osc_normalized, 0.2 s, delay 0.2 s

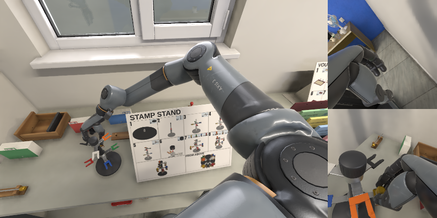R 525 61 114, -35 14 -93, 39 92 -1, 13, tips 16 28 124, 24 57 125, 6 58 124, -14 43 56. L 378 445 262, 0 0 -100, 91 -42 0, 42, tips 16 -18 123, 26 -76 124, 6 -76 124, -13 -40 67. Base. Camera 120 -40 626, 61 -35 -72, -49 -87 0

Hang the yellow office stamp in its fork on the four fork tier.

[0.000, 0.000, 0.000, 0.000, 0.000, 0.000, 0.71, -0.009, -0.044, 0.009, 0.003, 0.038, 0.010, 0.000, 0.013, 0.003, 0.000, 0.000, 0.000, 0.000, 0.000, 0.000, 0.000, 0.000, 0.000, 0.13, 0.000, 0.000, 0.000, 0.000, 0.000, 0.000, 0.000, 0.000, 0.000, 0.000, 0.000, 0.000, 0.000, 0.000, 0.000]
